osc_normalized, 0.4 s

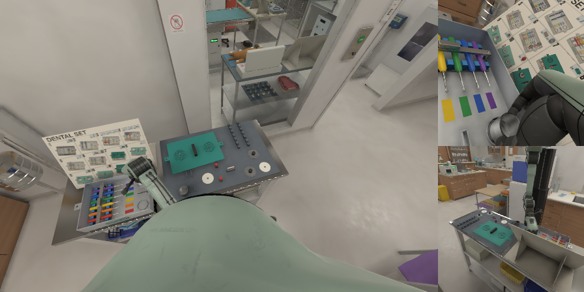R 484 369 912, 0 0 -100, 64 77 0, 23, tips 20 27 149, 20 84 150, 8 54 76, -14 52 68. Base. Camera 102 -8 1699, 57 -6 -82, -11 -99 0

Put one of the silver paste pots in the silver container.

[-0.004, 0.005, -0.051, 0.002, 0.014, 0.000, 0.86, 0.000, 0.000, 0.000, 0.000, 0.000, 0.000, 0.000, 0.000, 0.000, 0.000, 0.000, 0.000, 0.000, 0.000, 0.000]
